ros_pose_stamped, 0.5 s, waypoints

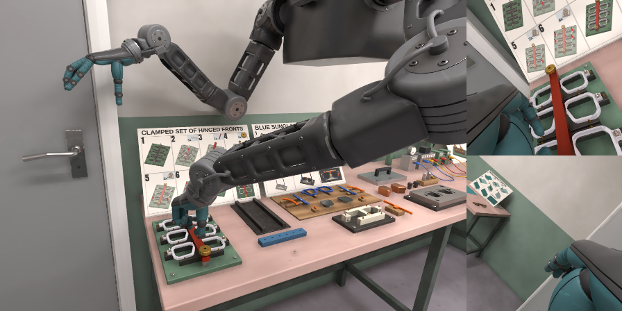R 603 -163 390, 34 2 -94, 91 25 33, 96, tips 15 -12 123, 21 106 124, 4 106 125, -13 107 122. L 410 52 69, 1 -1 -100, -29 96 -1, 7, tips 17 -31 107, 18 -63 108, 6 -43 74, -10 -41 66. Base. Camera 537 586 422, -38 -88 -27, -92 39 3
right_pose: {position: {x: 0.6034, y: -0.1633, z: 0.3897}, orientation: {x: 0.601, y: 0.780, z: 0.114, w: 0.128}}
right_gripper: {position: 0.0960}
right_thumb: {thumb_x: 0.0149, thumb_y: -0.0120, thumb_z: 0.1231}
right_index: {index_x: 0.0211, index_y: 0.1056, index_z: 0.1242}
right_middle: {middle_x: 0.0039, middle_y: 0.1062, middle_z: 0.1253}
right_ring: {ring_x: -0.0125, ring_y: 0.1067, ring_z: 0.1216}
left_pose: {position: {x: 0.4098, y: 0.0520, z: 0.0694}, orientation: {x: -0.149, y: 0.989, z: -0.005, w: 0.005}}
left_gripper: {position: 0.0073}
left_thumb: {thumb_x: 0.0170, thumb_y: -0.0311, thumb_z: 0.1066}
left_index: {index_x: 0.0180, index_y: -0.0634, index_z: 0.1078}
left_middle: {middle_x: 0.0058, middle_y: -0.0433, middle_z: 0.0739}
left_ring: {ring_x: -0.0100, ring_y: -0.0407, ring_z: 0.0658}
base: {forward: 0.0000, left: 0.0000, turn_left: 0.000}

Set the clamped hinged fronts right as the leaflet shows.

right_pose: {position: {x: 0.6032, y: -0.1636, z: 0.3892}, orientation: {x: 0.601, y: 0.780, z: 0.113, w: 0.129}}
left_pose: {position: {x: 0.2255, y: 0.1086, z: 0.0528}, orientation: {x: -0.443, y: 0.897, z: 0.001, w: 0.001}}
left_gripper: {position: 0.0075}
left_thumb: {thumb_x: 0.0176, thumb_y: -0.0304, thumb_z: 0.1068}
left_index: {index_x: 0.0178, index_y: -0.0640, index_z: 0.1079}
left_middle: {middle_x: 0.0057, middle_y: -0.0434, middle_z: 0.0741}
left_ring: {ring_x: -0.0100, ring_y: -0.0407, ring_z: 0.0653}
base: {forward: -0.0001, left: 0.0000, turn_left: 0.000}
